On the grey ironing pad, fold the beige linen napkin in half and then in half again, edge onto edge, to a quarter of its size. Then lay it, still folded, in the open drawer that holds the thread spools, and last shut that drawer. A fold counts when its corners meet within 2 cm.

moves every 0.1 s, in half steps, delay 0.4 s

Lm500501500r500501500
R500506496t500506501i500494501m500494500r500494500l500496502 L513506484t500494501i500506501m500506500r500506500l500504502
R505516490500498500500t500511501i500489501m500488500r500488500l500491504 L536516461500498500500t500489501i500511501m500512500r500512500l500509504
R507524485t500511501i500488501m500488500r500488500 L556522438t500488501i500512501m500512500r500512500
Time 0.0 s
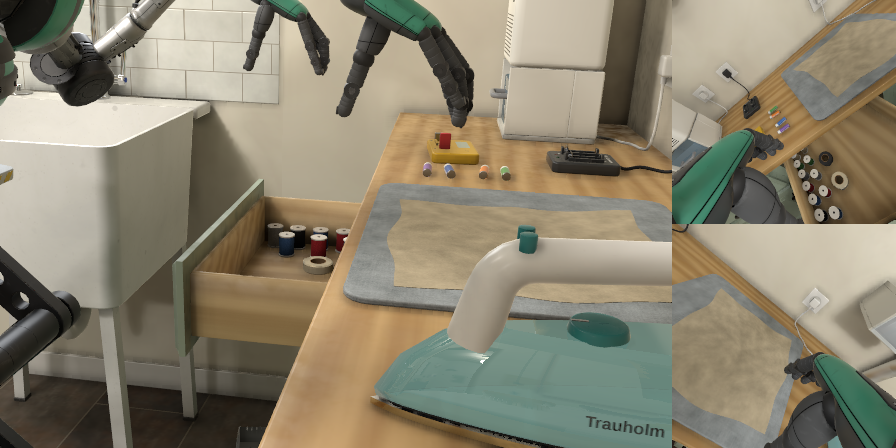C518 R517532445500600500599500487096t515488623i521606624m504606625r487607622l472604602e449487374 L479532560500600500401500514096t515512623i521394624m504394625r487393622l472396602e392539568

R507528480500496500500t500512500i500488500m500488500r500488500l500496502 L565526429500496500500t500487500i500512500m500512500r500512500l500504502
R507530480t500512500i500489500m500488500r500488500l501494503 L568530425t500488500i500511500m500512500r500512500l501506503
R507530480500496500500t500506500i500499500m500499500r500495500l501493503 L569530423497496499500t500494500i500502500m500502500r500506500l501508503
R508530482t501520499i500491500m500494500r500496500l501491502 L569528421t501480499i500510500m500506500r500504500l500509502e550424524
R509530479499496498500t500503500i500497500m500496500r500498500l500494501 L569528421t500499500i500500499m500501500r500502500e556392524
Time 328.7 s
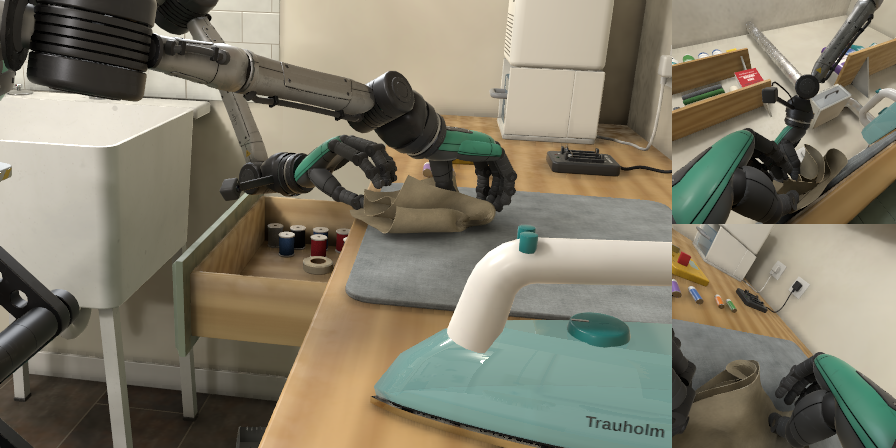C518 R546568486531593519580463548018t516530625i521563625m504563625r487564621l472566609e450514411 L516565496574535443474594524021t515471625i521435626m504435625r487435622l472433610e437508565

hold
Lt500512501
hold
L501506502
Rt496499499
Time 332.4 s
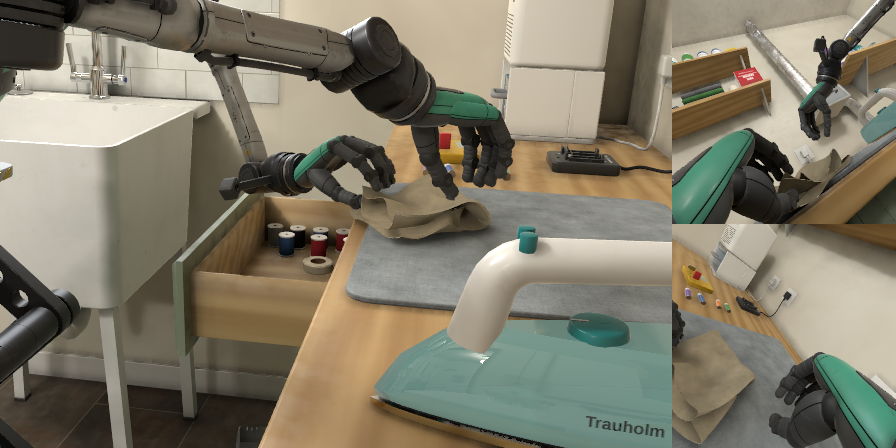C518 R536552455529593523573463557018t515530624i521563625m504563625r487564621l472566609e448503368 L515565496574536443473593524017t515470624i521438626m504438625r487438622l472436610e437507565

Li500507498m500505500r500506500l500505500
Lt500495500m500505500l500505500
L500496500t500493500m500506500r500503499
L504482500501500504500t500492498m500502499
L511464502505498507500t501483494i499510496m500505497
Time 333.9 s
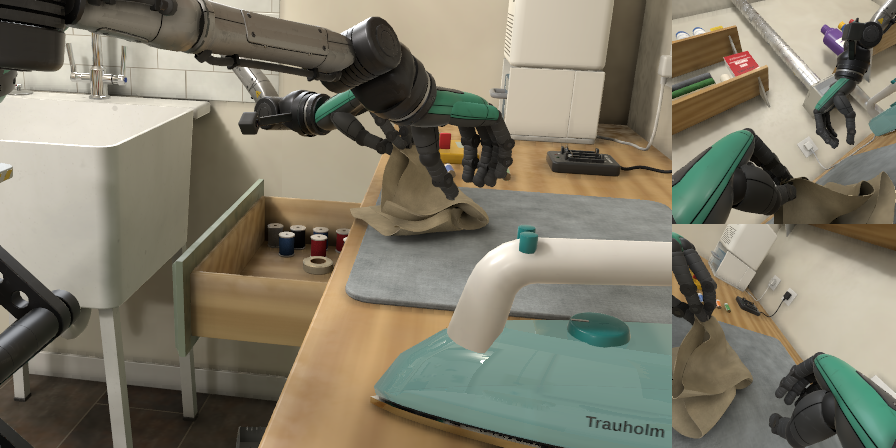C518 R536552455529593523573463557018t515530624i521563625m504563625r487564621l472566609e448503368 L524548497571550450460586531000t513464625i517450625m504450625r487453621l472451609e426499571

L531466503505498507500e499524498
L521474505504498505500e501516497
L509486501e502506499
hold
hold
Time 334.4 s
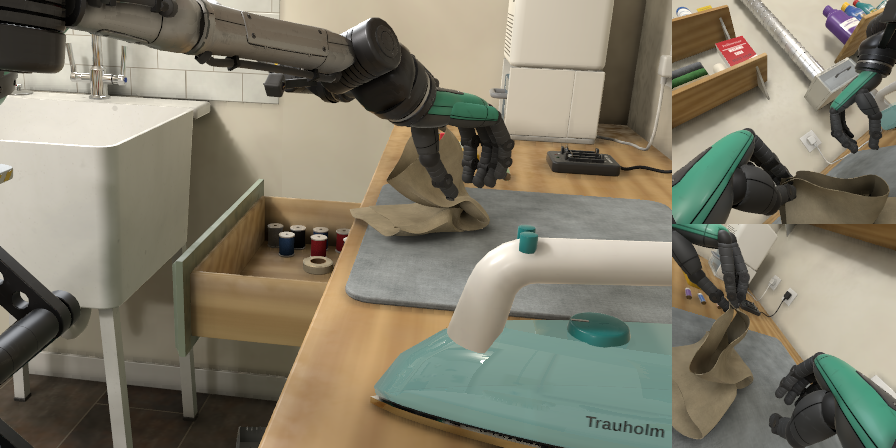C518 R536552455529593523574463557018t515530624i521563625m504563625r487564621l472566609e448503368 L532539498567558455453581534000t513464625i517450625m504450625r487453621l472451609e424503572

hold
hold
hold
hold
hold
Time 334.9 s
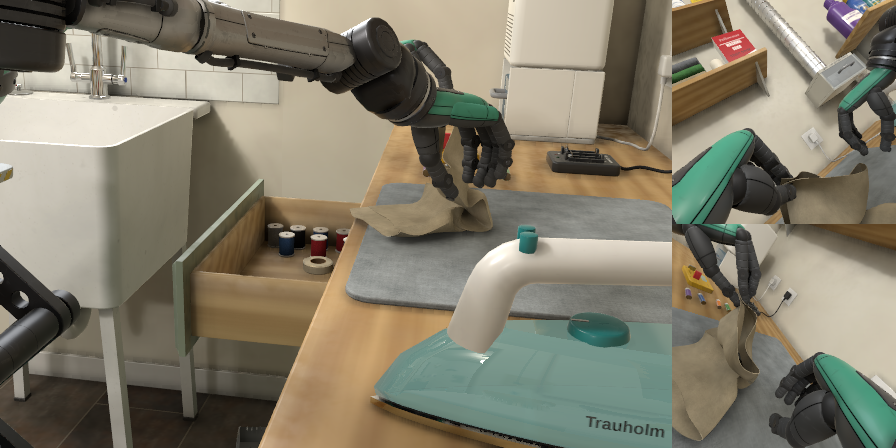C518 R536552455529593523573463557018t515530624i521563625m504563625r487564621l472566609e448503368 L535536499566561456450579535000t513464625i517450625m504450625r487453621l472451609e424505572

hold
hold
hold
hold
R494504519
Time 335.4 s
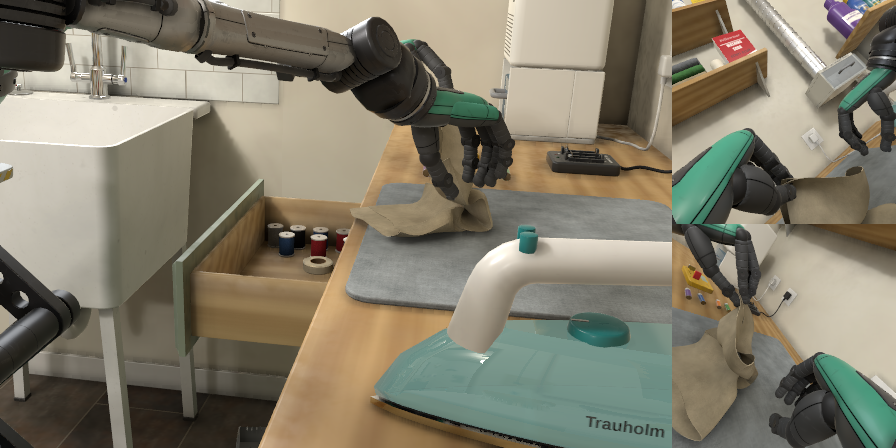C518 R536552455529593523573463557018t515530624i521563625m504563625r487564621l472566609e448503368 L535536499566561456451580535000t513464625i517450625m504450625r487453621l472451609e424505572

R488508543
R482514565501500497500
R479514574
R475518580503500497500
R477518581
R478522579
R482524577501500497500
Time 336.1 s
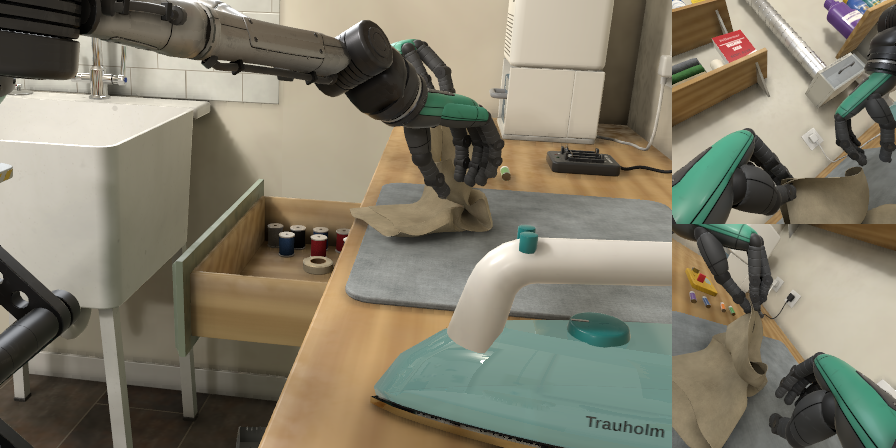C518 R534554462529593524573462557018t515530624i521563625m504563625r487564621l472566609e449505372 L535536499567561456451580535000t513464625i517450625m504450625r487453621l472451609e424505572

R484526572
R487526563
R490526548
R493526537
R496524523
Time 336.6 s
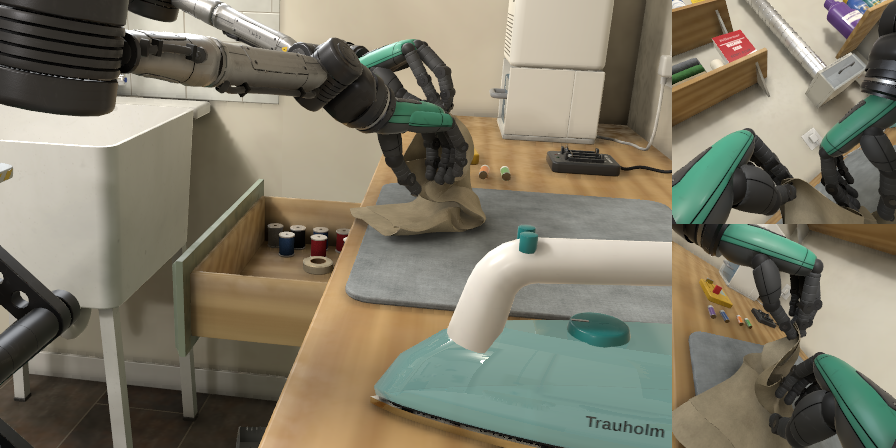C518 R528559483531592525573461556018t515530624i521563625m504563625r487564621l472566609e452513386 L535536499567561456451580535000t513464625i517450625m504450625r487453621l472451609e424505572

R499522509
R500514500
hold
hold
hold
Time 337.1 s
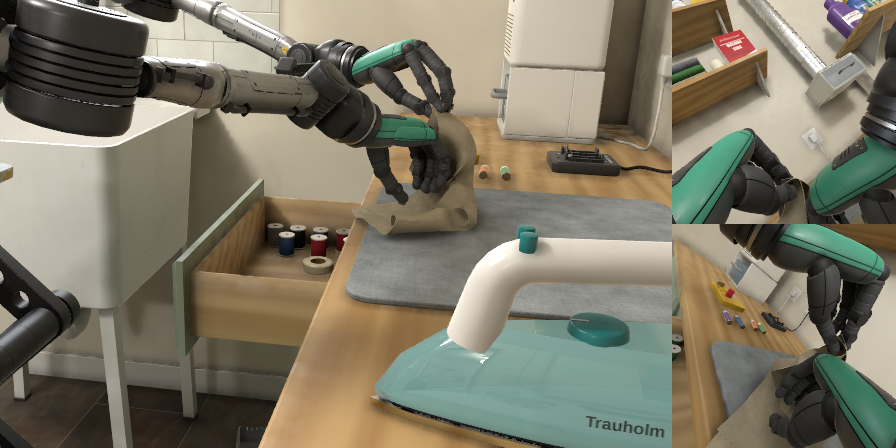C518 R526566495531592525572460556018t515530624i521563625m504563625r487564621l472566609e451518397 L535536499567561456451580535000t513464625i517450625m504450625r487453621l472451609e424505572

hold
R500502500
R500504500
R500504500
R500504500
R498504501
R496504500
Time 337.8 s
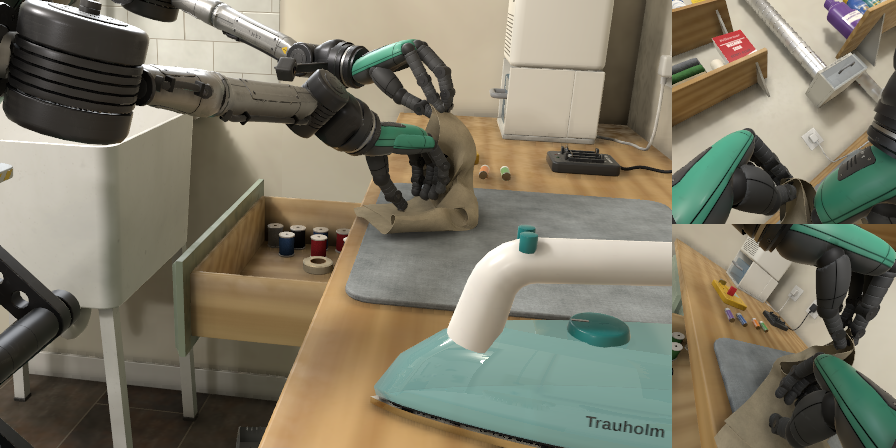C518 R526568495531592525572460556018t515530624i521563625m504563625r487564621l472566609e451519397 L535536499567561456451580535000t513464625i517450625m504450625r487453621l472451609e424505572

R491504499
R487502499
R482500498t501497501
R478500498
R475500497t501496501
R477502496
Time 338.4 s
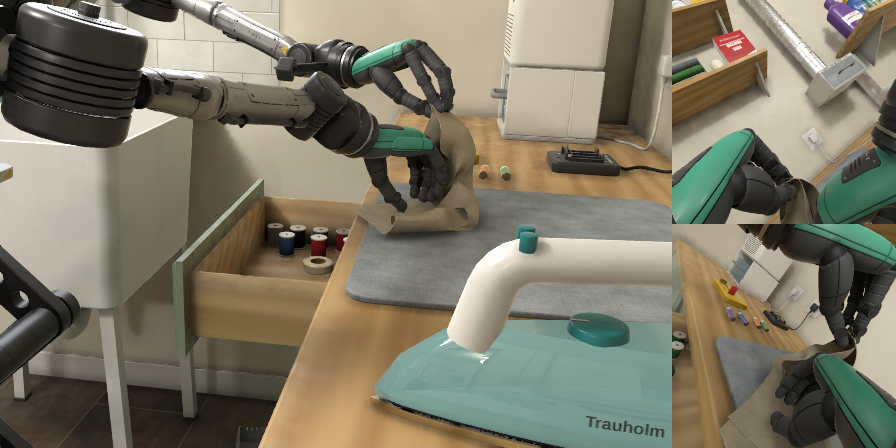C518 R525569495531592525572460556015t514533624i521563625m504563625r487564621l472566609e451520396 L535536499566561456451580535000t513464625i517450625m504450625r487453621l472451609e424505572

R479502495t501495501
R480502497t501495501
R484502497
R489502498t501494501
hold
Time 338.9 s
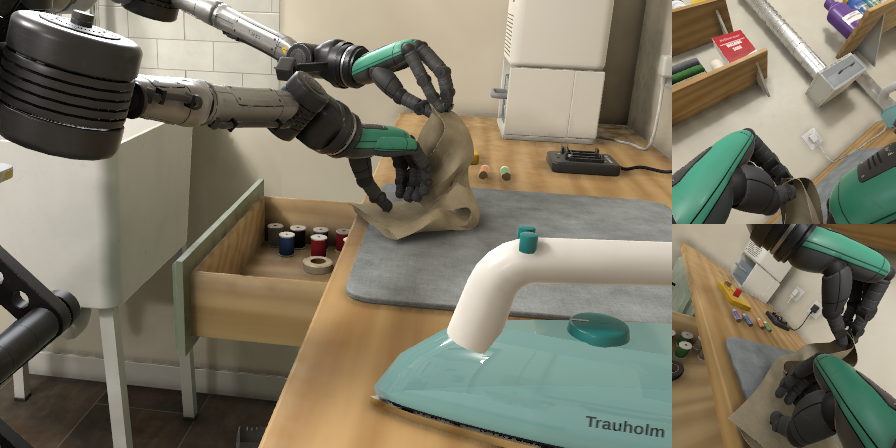C518 R520569494531592525572460556015t515533624i521563625m504563625r487564621l472566609e450521393 L535536499567561456451580535000t513464625i517450625m504450625r487453621l472451609e424505572

R496502500
Rt501494501
hold
Rt501494502
hold
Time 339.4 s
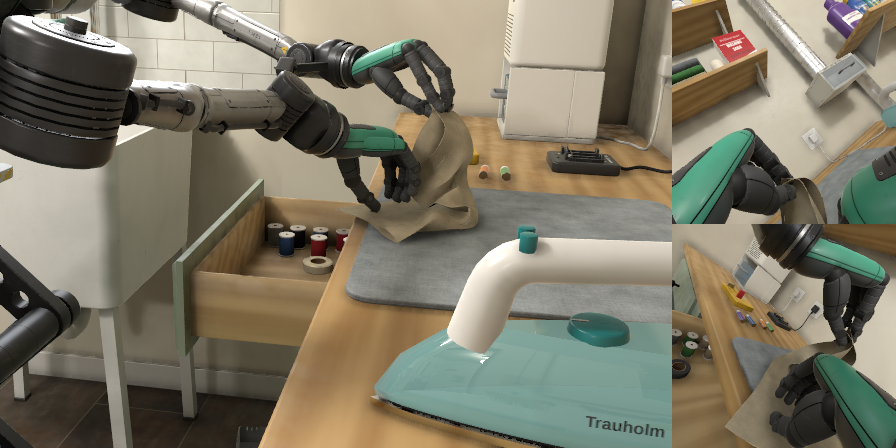C518 R516569494531592525572460556016t515532624i521563625m504563625r487564621l472566609e450522390 L535536499567561456451580535000t513464625i517450625m504450625r487453621l472451609e424505572

R499496498t501493502
R498484494
R490474480503498497500
R477470455509494490500t499501499
R466474434511490485500t499504499
R463478420511490485500t499505499e456540399
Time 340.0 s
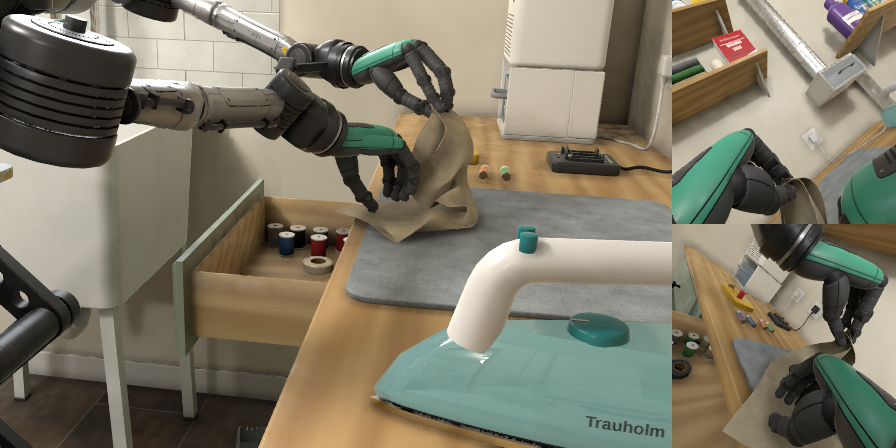C518 R516568493531592525572460556018t516530625i521563625m504563625r487564621l472566609e450522390 L535536499567561456451580535000t513464625i517450625m504450625r487453621l472451609e424505572

R472480414512490487500e440556403 L503494497
R489484408509488490500e437546412 L510488492503500503500
R501486406508488493500e443524421 L516480485504500505500
R507486405508488493500e453498426 L521472481505500507500
R509488409508490493500e459482432 L520472480505500507500
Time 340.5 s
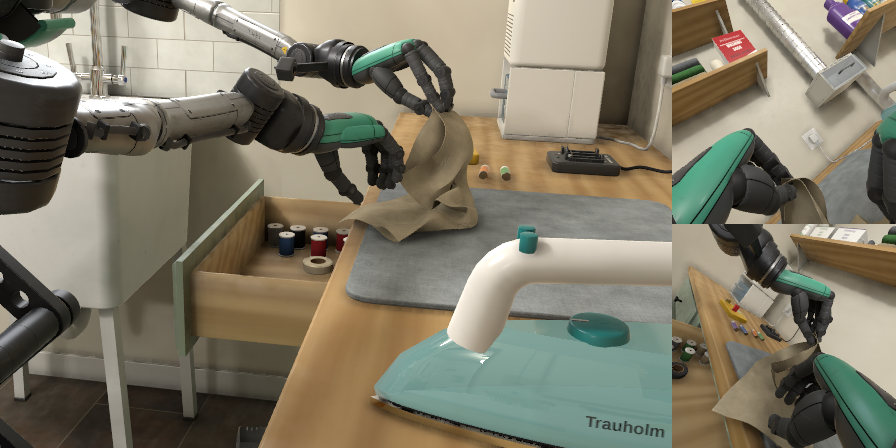C518 R509561479538586534564449557019t515529625i521563625m504563625r487564621l472566609e445525372 L535536499567561456451580535000t513464625i517450625m504450625r487453621l472451609e424505572

R508488418508490493500e467468442 L519472478505502507500
R506488430506490493500e475456452 L516474481505502507500
R505490440505492496500 L514478486504500505500
R503494458503494497500 L510484492503500503500
R501498480 L505494496503500501500
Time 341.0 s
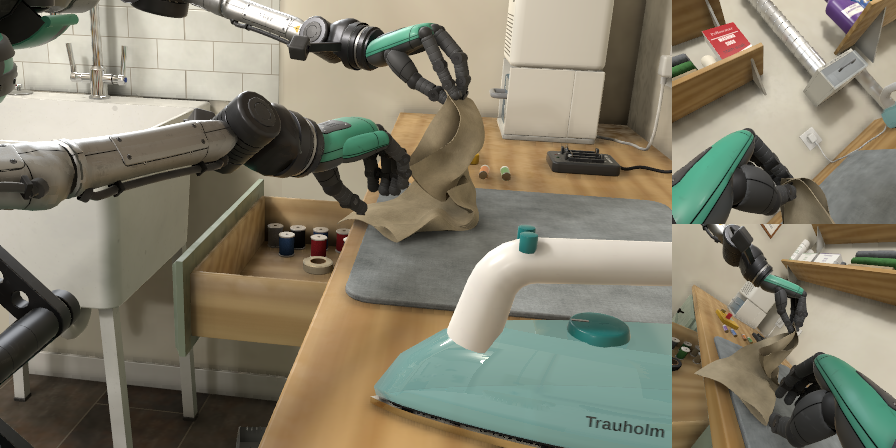C518 R510558458540581544555441558018t515530625i521563625m504563625r487564621l472566609e432529352 L539531495564565458447576537000t513464625i517450625m504450625r487453621l472451609e428503570

R500500496
hold
hold
hold
hold
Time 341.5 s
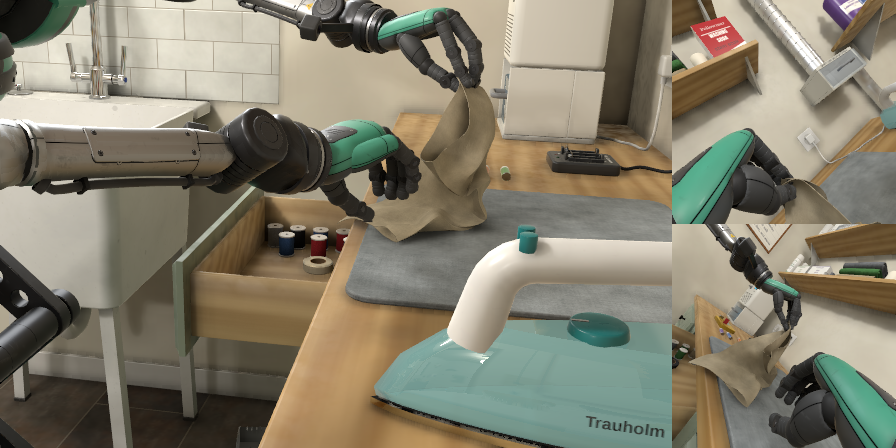C518 R511555445541577549549436559018t515530625i521563625m504563625r487564621l472566609e427520343 L542526492561568460444573540000t513464625i517450625m504450625r487453621l472451609e433497568

hold
R507490519500504500500t500497500i500504500m500504500r500504500l500504500
R515482539500510500500
R522474558500514500500
R529470566500516500500
R531466572500516500500
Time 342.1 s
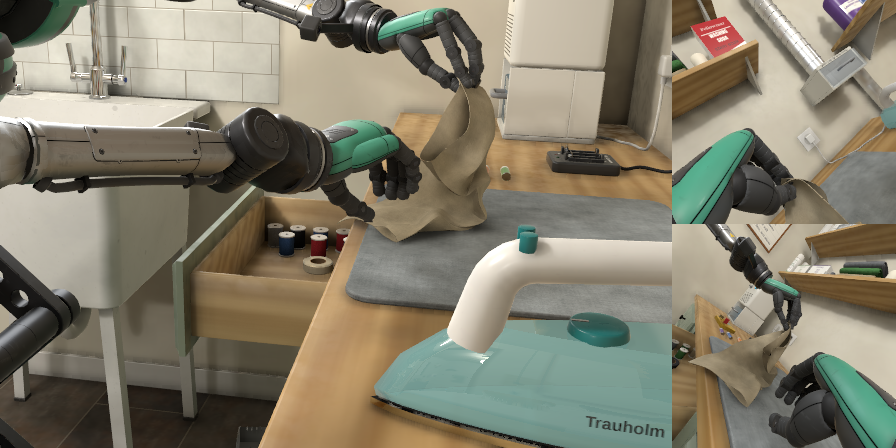C518 R511555445540577549550436559018t515530625i521563625m504563625r487564621l472566609e427520343 L542526492561568460444573540000t513464625i517450625m504450625r487453621l472451609e433497568

R532468573500518500500
R532476573502518499500
R533490571502516499500
R535512559499510498500
R534530545e511524564
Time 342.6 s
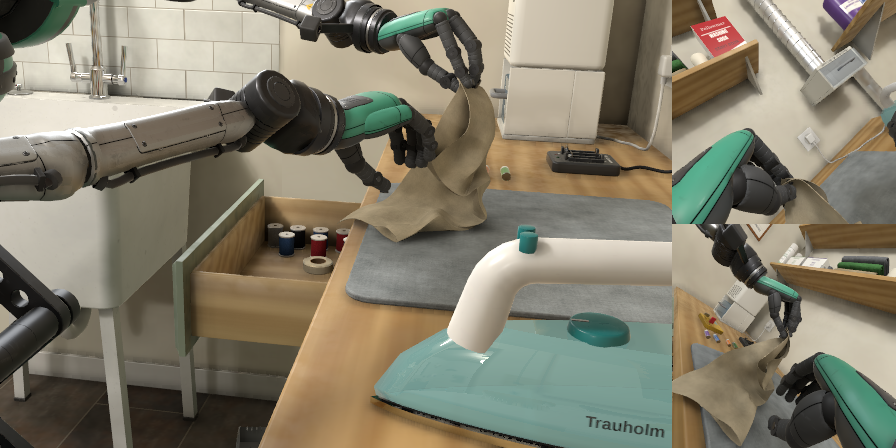C518 R516550458544577545555437554024t515527625i521567625m504567625r487568621l472569609e434531356 L542526492561568460444573540000t513464625i517450625m504450625r487453621l472451609e433497568

R529538532e499532554
R522536524500500500500e493532545
R515528518e494524534
R511520511e495516526
R507512506
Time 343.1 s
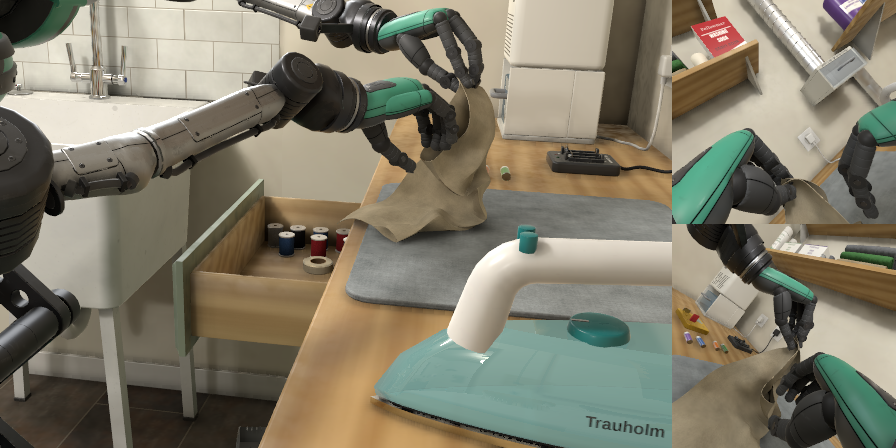C518 R526549476549577540561437548025t515527625i521567625m504567625r487568622l472569609e440537375 L542526492561568460444573540000t513464625i517450625m504450625r487453621l472451609e433497568

hold
hold
hold
R487502488t500505500i500498500m500497500r500497500l500497500e486516490 L500498500
R471508481t500507500i500496500m500495500r500495500l500495500e466540489 L500496500
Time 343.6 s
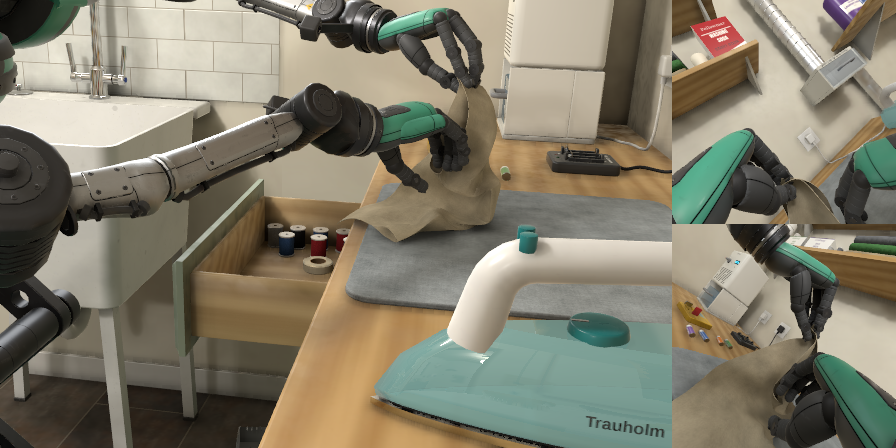C518 R530555480550577540561437548025t515527625i521567625m504567625r487568622l472569609e439542384 L542526492561568460444573540000t513464625i517450625m504450625r487453621l472451609e433497568

R461520482505498496500t500507500i500496500m500495500r500495500l500494500e435578514 L499494498
R463532493509498490500t500506500i500496500m500495500r500495500l500494500e417590535 L497494499
R471542502511498485500t500506500i500496500m500495500r500495500l501494500e419576545 L498496501
R482542515513498482500t500506500i500496500m500495500r500495500l501494500e439550542 L501494502
R500536528511498485500t500506500i500495500m500495500r500495500l500494500
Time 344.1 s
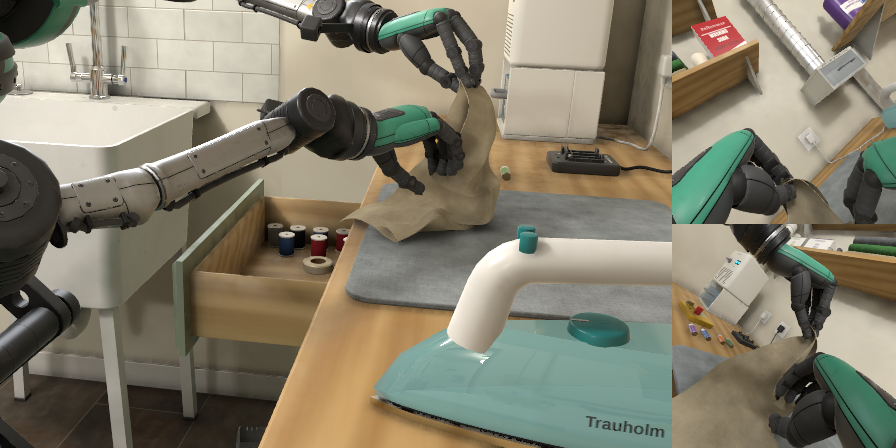C518 R528556478550577540561436547018t515531625i521565625m504564625r487565622l472567609e436546382 L542526492561568460444573540000t513464625i517450625m504450625r487453621l472451609e433497568

R515524535508498488500t500507499i500495500m500495500r500495500l500494500 L500496500
R521512533506498493500t500506499i500495500m500495500r500495500l500494500 L500496500
R519508527505500496500t500503500i500495500m500496500r500495500
R510504515503500497500i500494500m500495500r500495500
Rt500504499i500493499m500494499r500495500l500497500
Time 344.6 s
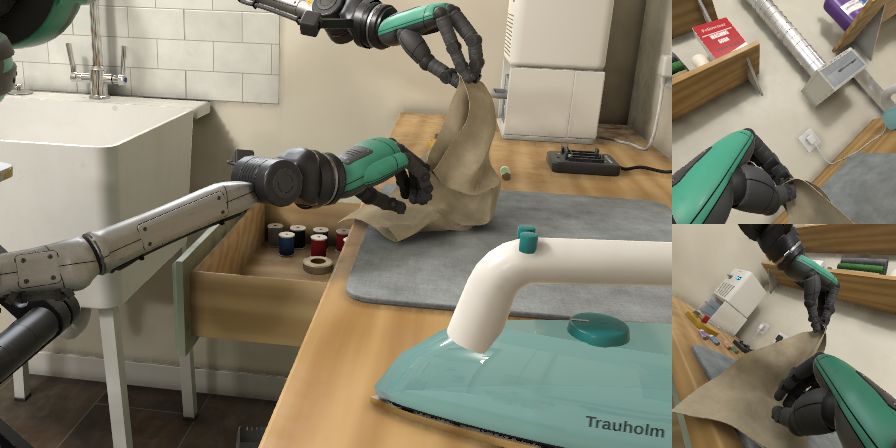C518 R522565480557567548552425542002t515540625i521559625m504556626r487557622l472557610e420562392 L542525492561568460444573540000t513464625i517450625m504450625r487453621l472451609e433496568

Rt500504499i500492498m500495499 L499498498
Rt501512496i499492497m500495498
Rt502520493i498488496m501494497
Rt503527489i498485494m501492496
hold
